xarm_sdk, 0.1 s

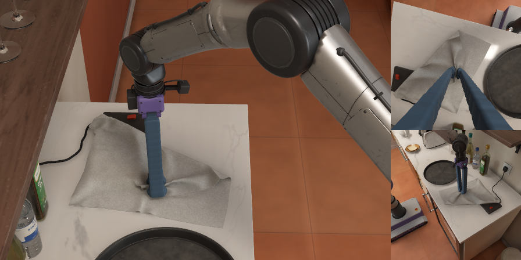R 654 -624 937, 0 -4 -100, -14 99 -4, 9. Camera 508 482 2085, 3 -75 -66, -100 -3 -1
arm.set_servo_cartesian([654.3, -624.4, 937.0, -177.9, -0.1, -172.0])
arm.set_gripper_position(39)

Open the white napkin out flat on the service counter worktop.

arm.set_servo_cartesian([654.1, -622.5, 936.4, -177.9, -0.2, -172.0])
arm.set_gripper_position(34)
